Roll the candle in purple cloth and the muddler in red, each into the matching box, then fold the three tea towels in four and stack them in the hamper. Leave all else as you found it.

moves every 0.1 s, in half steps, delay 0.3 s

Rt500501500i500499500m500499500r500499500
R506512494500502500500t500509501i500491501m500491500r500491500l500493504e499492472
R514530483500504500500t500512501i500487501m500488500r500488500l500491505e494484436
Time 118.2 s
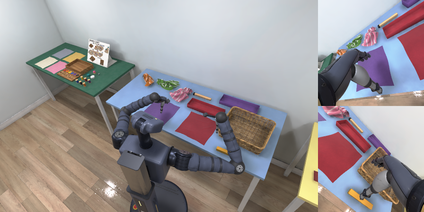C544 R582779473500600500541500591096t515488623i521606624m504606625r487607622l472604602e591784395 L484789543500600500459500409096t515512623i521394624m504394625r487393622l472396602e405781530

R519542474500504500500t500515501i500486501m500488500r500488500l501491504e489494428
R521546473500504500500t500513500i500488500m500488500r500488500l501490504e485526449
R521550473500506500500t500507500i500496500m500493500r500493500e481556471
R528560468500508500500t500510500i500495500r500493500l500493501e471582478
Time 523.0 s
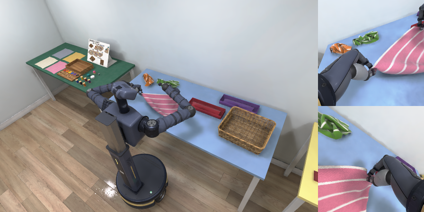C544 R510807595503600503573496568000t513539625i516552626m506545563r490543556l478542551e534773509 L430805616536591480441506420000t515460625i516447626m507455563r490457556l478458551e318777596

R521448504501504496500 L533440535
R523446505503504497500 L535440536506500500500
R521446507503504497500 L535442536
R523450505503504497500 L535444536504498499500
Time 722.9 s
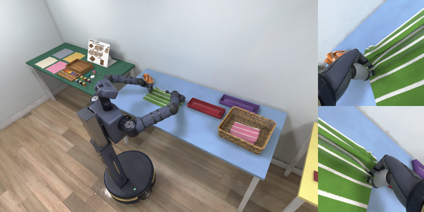C544 R521834600497600501561501579000t516537625i517552626m507544564r490541557l479541552e502758505 L449834653503600497439500421000t514461625i516447626m507456564r490459557l478459552e354766634

R503472503r500501499 L500474503
R503460500 L500460500
R500458497 L499458499
R499464499 L500462500
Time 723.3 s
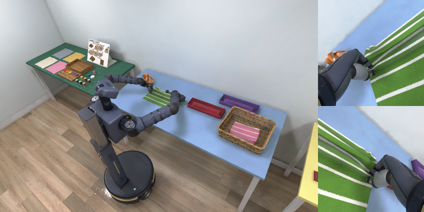C544 R522833600496600501561502579000t516537625i517552626m507545563r490542556l478542551e502758504 L449833654502600497439499420000t515461625i516447626m507455563r490457556l478458551e354766634

R500478500 L501478501499500501500
R501492501
hold
R500500500
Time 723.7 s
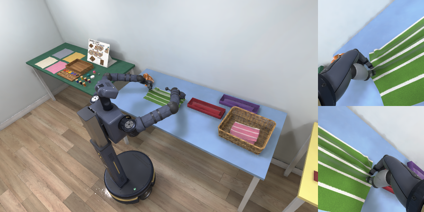C544 R522825600497600501561501579000t516537625i517552626m507545563r490543556l478542551e502754503 L449824654502600497440499420000t515461625i516447626m507455563r490457556l478458551e353763634

hold
R500490500 L500490500
R503476503503500500500 L503474503501500499500
R504460504504500499500e497478494 L506460506504500499500e499478499
R504450504503500497500 L504450507506500497500e500474497
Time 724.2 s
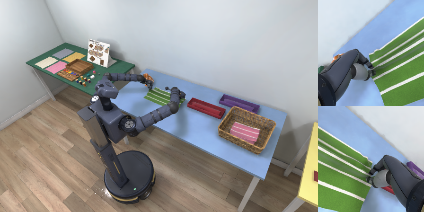C544 R522824600497600501561501579000t516537625i517552626m507545563r490543556l478542551e502754502 L449824654501600496439498420000t515461625i516447626m507455563r490457556l478458551e353762634

R503444506504500496500 L506444508
R503440508504500496500 L506442508503500497500
R504438507506500497500 L509438508504500496500
R504438507504500499500e493472496 L507436510506500497500
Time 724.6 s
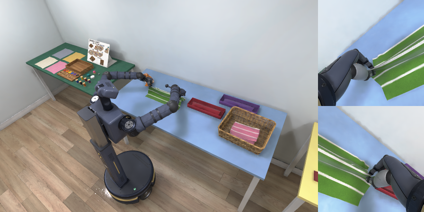C544 R523815601498600503561499579000t516537625i517552626m507545563r490543556l478542551e501750502 L450815655503600499439501420000t515461625i516447626m507455563r490457556l478458551e353758634

R506440506503500497500 L507438510506500497500
R504442507504500496500 L507442507504500496500
R503450506 L506452508504500496500
R504458504504500499500 L504458507e501480496
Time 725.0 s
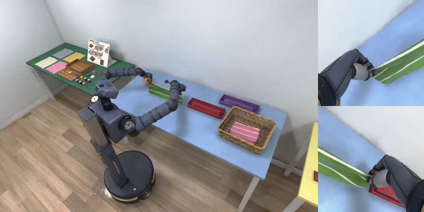C544 R524802603500600507561495579000t515537625i517551626m507545563r490543556l478542551e500745500 L452802657505600502440505420000t515461625i516447626m507455563r490457556l478458551e353754633

R501472504 L503472503503500500500
L501488501
R500498500
hold
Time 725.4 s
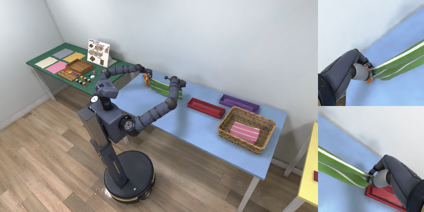C544 R525792604502600510561491579000t515537625i517551626m507545563r490543556l478542551e499741500 L453792659508600505440508421000t515461625i516447626m507455563r490457556l478458551e353750632

hold
hold
hold
hold
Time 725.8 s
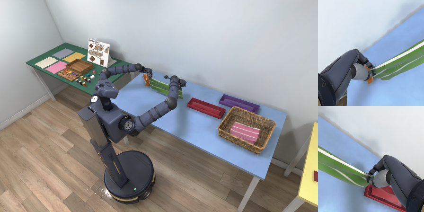C544 R525791604502600509561491579000t515537625i517551626m507545563r490543556l478542551e499741500 L453791659508600505440509421000t515461625i516447626m507455563r490457556l478458551e354749632

hold
hold
hold
hold
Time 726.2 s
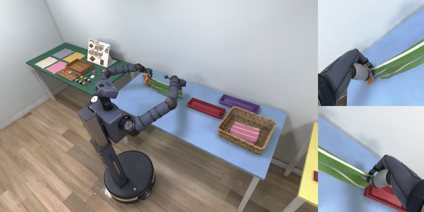C544 R525791604502600510561491579000t515537625i517551626m507545563r490543556l478542551e499741500 L453791659508600505440509421000t515461625i516447626m507455563r490457556l478458551e354749632

hold
hold
hold
hold
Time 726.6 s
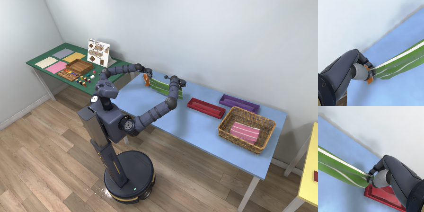C544 R525791604502600510561491579000t515537625i517551626m507545563r490543556l478542551e499741500 L453791659508600505440509421000t515461625i516447626m507455563r490457556l478458551e354749632

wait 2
R507508510 L507506510
R515514520 L515514520
R519520524499500499500 L519522524499502499500
R517524522 L517524522
R513526518 L513524518
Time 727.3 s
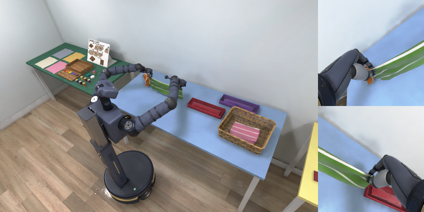C544 R526792605502600509561491579000t515537625i517551626m507545563r490543556l478542551e499741501 L454792660508600505440509421000t515461625i516447626m507455563r490457556l478458551e354749632

R507528513 L509528511
R504530504 L503532503
R499536496 L496536496
R490538485e507502484 L488538486e486508503
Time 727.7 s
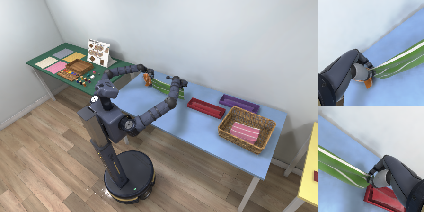C544 R529797610503600509561491579000t515537625i517551626m507545563r490543556l478542551e498746506 L458797665508600504439508421000t515461625i516447626m507455563r490457556l478458551e358752632

R481540476e508496477 L483538478
R480536472501500499500 L480536472501500499500
R478534471503500497500 L477536469503500497500
R477534469504500496500 L475534468504500496500
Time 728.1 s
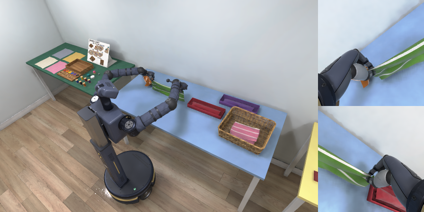C544 R528805608503600509561491579000t515537625i517551626m507545563r490543556l478542551e499748506 L457805663508600505439509421000t515461625i516447626m507455563r490457556l478458551e357755633

R474532467504498499500 L474532467504500496500
R472530462504498499500 L474530464506500497500
R472530460506500497500 L472528462504500499500
R471528461504500496500e511506466 L471528461503500497500
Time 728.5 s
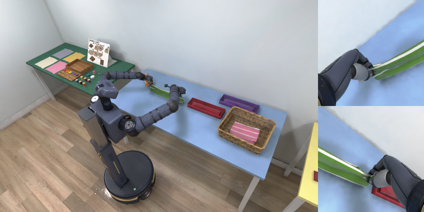C544 R523813602505599511560488579000t515537625i517551626m507545563r490543556l478542551e501748500 L452813657511599507439512421000t514461625i516447626m507455563r490457556l478458551e351758634

R470528462503500497500e508502469 L471526461504500496500
R471524464506500497500 L471526464506500497500
R472524462506500497500 L471524464506500497500e477510500
R472524462504500496500 L472522462504500496500e482508499
